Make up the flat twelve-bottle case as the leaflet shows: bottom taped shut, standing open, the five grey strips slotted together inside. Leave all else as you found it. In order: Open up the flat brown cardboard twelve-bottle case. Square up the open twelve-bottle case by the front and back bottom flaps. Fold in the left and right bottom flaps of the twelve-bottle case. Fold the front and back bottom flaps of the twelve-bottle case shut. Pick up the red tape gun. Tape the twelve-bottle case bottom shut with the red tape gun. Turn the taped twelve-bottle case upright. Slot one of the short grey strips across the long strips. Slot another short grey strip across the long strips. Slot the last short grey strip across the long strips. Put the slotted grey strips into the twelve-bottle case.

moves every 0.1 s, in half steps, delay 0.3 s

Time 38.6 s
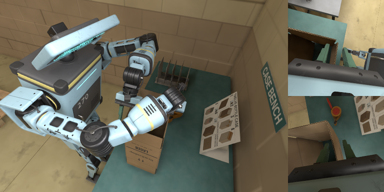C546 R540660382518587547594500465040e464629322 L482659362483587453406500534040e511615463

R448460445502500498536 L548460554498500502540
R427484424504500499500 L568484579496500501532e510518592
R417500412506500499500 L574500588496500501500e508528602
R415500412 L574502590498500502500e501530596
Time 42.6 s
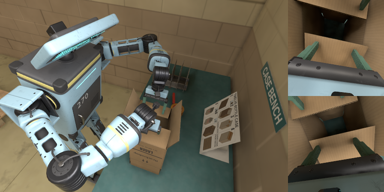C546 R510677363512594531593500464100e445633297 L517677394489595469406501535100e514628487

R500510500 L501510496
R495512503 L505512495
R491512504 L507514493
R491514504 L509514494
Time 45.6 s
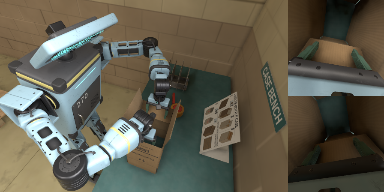C546 R505696356504600509593500463100e447635299 L524695401496600491407499537101e514631481

hold
hold
R504488509 L496490491
R508472520500500500460 L492472480500500500460
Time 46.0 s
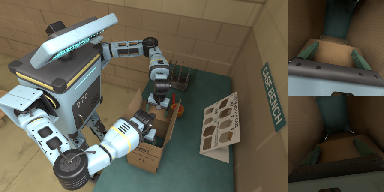C546 R505696356504600508593500463100e448635299 L524695401496600492407499537101e514631481

R511444527500500500460 L489444473500500500460
R511422525500500500460 L489422473500500500460
R507402516500500500460 L495402483500500500460e491448484
R501392506500500500460 L497392493500500500460e489442494
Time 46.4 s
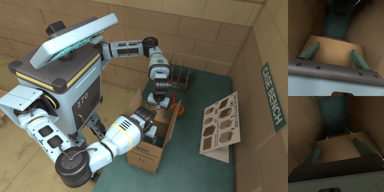C546 R506692359503600508593500463092e449634300 L523691398496600492407499537088e514630479

R502386500500500500460e498440512 L498386500500500500460e487444495
R506394501502500500460e499446516 L494392501498500502463e486452497
R534410505511500496500e504466521 L468410496489500506500e489464514
R566436507520500492500e516490523 L436438492480500510500
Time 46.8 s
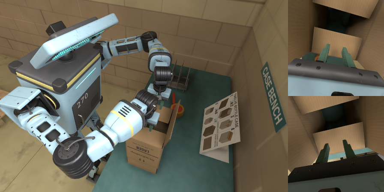C546 R507670362504600508593499463034e450624304 L522669395496600492407500537031e512619476

R590470510529500489500e526514525 L414470491471500513500
R602492510533500488500e531528529 L400488490467500514500
R606498511533500486500e535532538 L394496489465500513500
R604500510533500486500e538534546 L394500489465500513500
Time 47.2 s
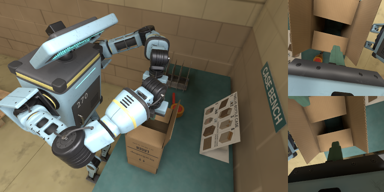C546 R517652363508598519593500463000e452616308 L512651394492598481407499537000e510611479

R602508510533500486500e538534554 L400510490465500513500
R592524508531502486500e536536556 L414526491471500515500
R558548505518502489500e521540529 L448550494482500511500
R524568503507502495500e506542499 L478568498
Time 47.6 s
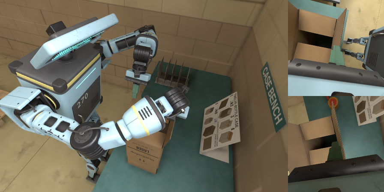C546 R540651365516589543593501464000e459622317 L489650392483589457407501537000e510615490

R506570499 L494568499
R502544498500500498500 L498546500
R500520500 L500524500
R498510500
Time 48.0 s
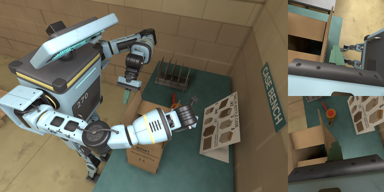C546 R550663366520582553593501463000e464631324 L480662391479582447407499537000e511622494

hold
R500502500
hold
hold
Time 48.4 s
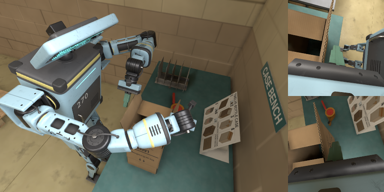C546 R550667366521582553593500463000e464635322 L480666391479582447407499537000e512626495

R487496506 L513496494
R473492511500498500500 L527490489498498500500
R467492510500496500500 L531488486
R467492510 L533488486500496500500
R463494513 L538492485
R456498516 L544498484
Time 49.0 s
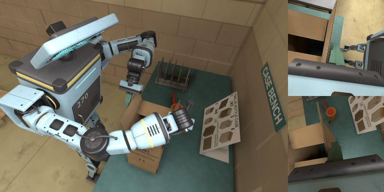C546 R547666367521582553593500464000e462635319 L483665390479582446407500536000e512626494

R447504520e473502460 L551506481e502504488
R440514523e471504460 L557514479
R441526521e472512464 L559526479500500498500
R445538520e477520471 L554538482
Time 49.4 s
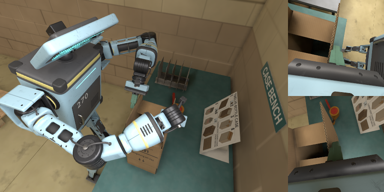C546 R539665370520582553594500465000e458635312 L491664387480582446406499535000e512627492

R455546520e482522478 L546544485
R464550515e487524485 L535550489
R475550511e492524490 L524546492
R486542507 L515538497
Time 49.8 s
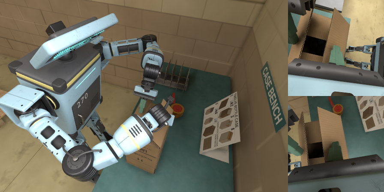C546 R528670374521582553593499464000e452638304 L502669383479582447406499535000e513630489

R491532504 L508528500
R495518503 L506518499
R498514502 L504510501
hold
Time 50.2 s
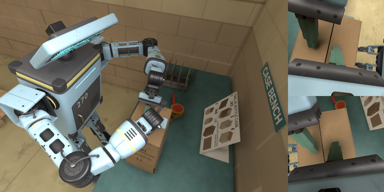C546 R523679376521582553593499464000e450642301 L507678381479582446406499535000e514635487

R500514500499498504500
hold
hold
R500496500 L502490500
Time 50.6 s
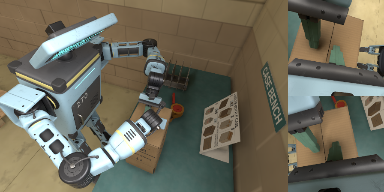C546 R522680376521582554593499465000e449643301 L507679381480581446406500535000e514636487

R500474500 L502468500
R500444500 L502434500
R498424502500500500540 L501416506500500500540
R489422504500500500540e499454504 L506420530500500500540e491460523
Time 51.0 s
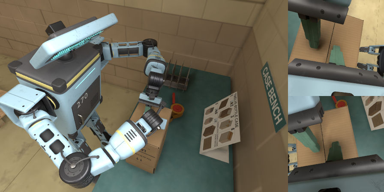C546 R522679376520582554594500465000e450643301 L507678381479582446406499535000e514636487

R480426508500500500540e496454499 L515432558500500500540e486468550
R465436513500500502540e491464494 L521452588500500500540e481486574
R456450518500500502529e488474489 L526474605500502500540e476504589
R458462516e486478489 L529478612500502500538e470508592
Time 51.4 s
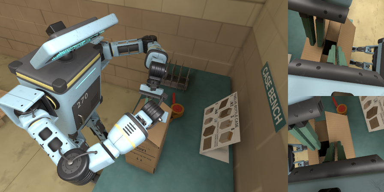C546 R521665376520582554594500465016e450635302 L508663383480582446406500535014e513629489

R469476512 L527478611e464508587
R482488507 L527480611e459508582
L528482607e459508573
L523486588e467506555
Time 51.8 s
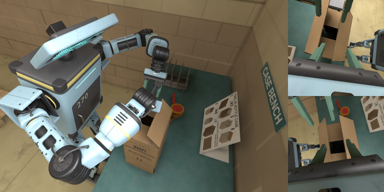C546 R513653379520582553594500465059e447628300 L514654405480582446406500535071e508628508

L516492562e477504536
L508494532
hold
hold
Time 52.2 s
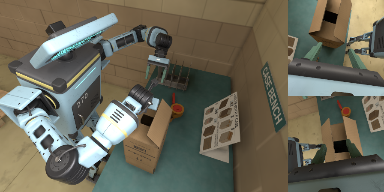C546 R510651380520582553594500465059e447627299 L519650428480582446406500535080e499629524

hold
hold
hold
hold
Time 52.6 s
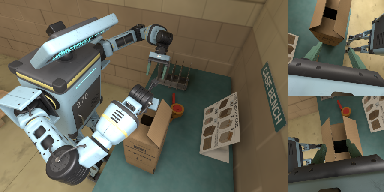C546 R510651380520582553594500465059e447627299 L520649432480582446406500535080e497629526

B500502500
B499504499
B498506498
B498509498
L500500502 B498511498
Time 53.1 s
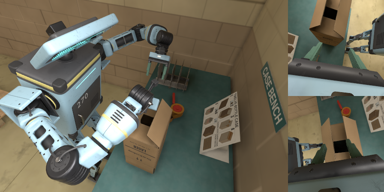C546 R510651380520582554594501465059e447627299 L520649432480582446406500535080e497629527

B498512497
B497514497
B496517496
B496519496
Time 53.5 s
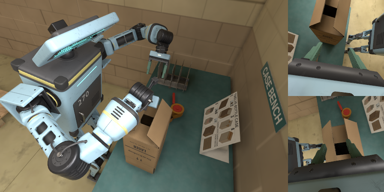C546 R511651384520582553593500464059e447627303 L521649436479582446407500536080e498629530

B496520496
B496522495
B495524494
B494525494
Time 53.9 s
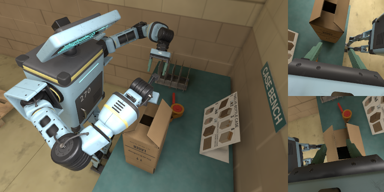C546 R511651391521582553593500463059e446627310 L522649442479582447407500537080e501630536

B494527494
B494529494
B494530494
B494532493
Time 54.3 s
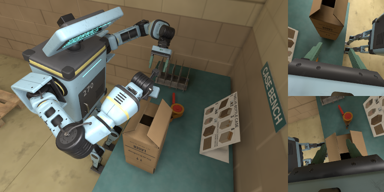C546 R513651400521582553592501462059e446627320 L524649451478582447408500539080e504630545

B494533493
B493534492
B492535492
B492536492
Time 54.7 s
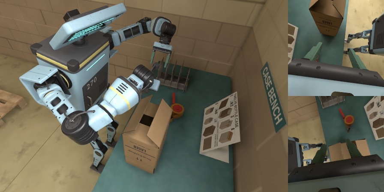C546 R514651411522582552592501460059e446627332 L527649462477582447409500541080e509630556

B493537492
B493537492
B492538492
B492539491
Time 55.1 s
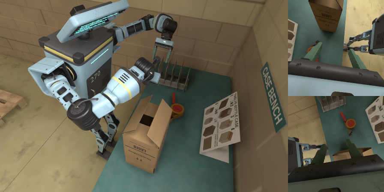C546 R516651425524582552591500458059e447627347 L530649475476582448410500543080e515630570

B492540491
B492540491
B492539491
B492540491
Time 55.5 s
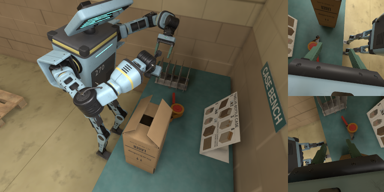C546 R520651441525582551589500455059e448627367 L535649491474582449411500546080e523630587

B492540491
B492540491
B492539492
B492539492
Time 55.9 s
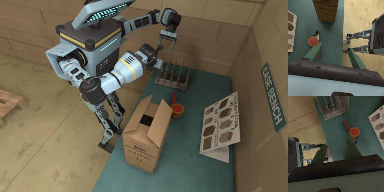C546 R523651454527582550588501453059e449627380 L539649504473582449412500548080e529630598

B492539491
B492538491
B492537492
B492536492
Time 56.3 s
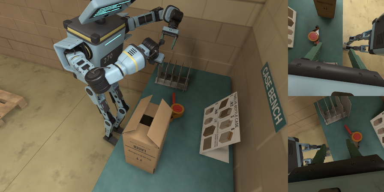C546 R527651468528582550587501450059e451627396 L544649518471582450413500550080e536630613

B493536492
B493535492
B493533493
B493532493
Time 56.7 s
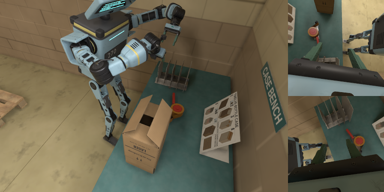C546 R530651482529582549586501448059e452627412 L549649531470582451415500552080e544630626

B494531493
B494530493
B494528494
B494527494
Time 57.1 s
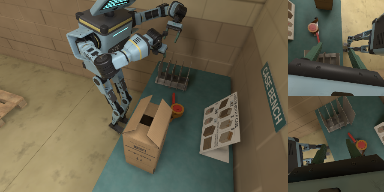C546 R534651494530582548584501446059e455627426 L554649543469582452416500554080e551630638

B495525495
B495523495
B496521495
B496520495
